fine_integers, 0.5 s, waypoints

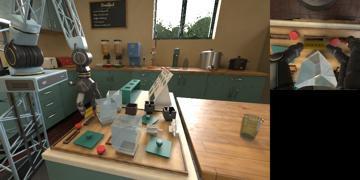R 429 -122 95, 0 0 -100, 27 96 0, 64, tips 0 -45 176, 30 95 176, 0 43 178, -30 95 176. Base. Camera 651 -780 394, 7 96 -28, 100 -7 1
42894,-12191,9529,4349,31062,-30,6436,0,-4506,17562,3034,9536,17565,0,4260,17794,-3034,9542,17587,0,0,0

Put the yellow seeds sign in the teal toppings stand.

43946,-9587,17590,4329,30954,-33,4844,0,-1597,16860,3034,9574,17637,0,-83,16372,-3034,9503,17636,-3,-1,0
